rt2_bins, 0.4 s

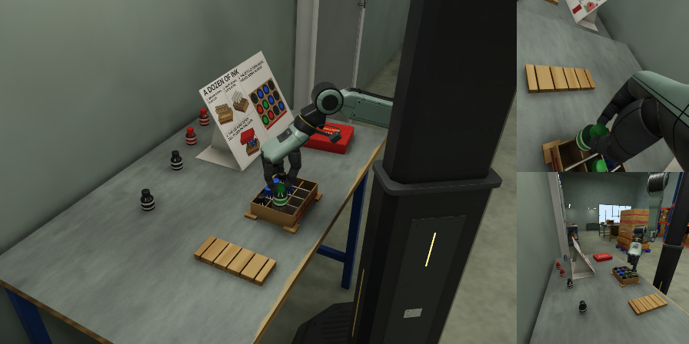R 60 326 137, 0 0 -100, -14 99 0, 8, tips 19 37 148, 21 74 150, 8 54 76, -14 51 68. Base. Camera -911 483 842, 82 -8 -56, -11 -99 -1

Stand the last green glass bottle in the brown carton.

0 127 110 120 128 129 134 255 128 128 128 128 128 128 128 128 128 128 128 128 128 128 128
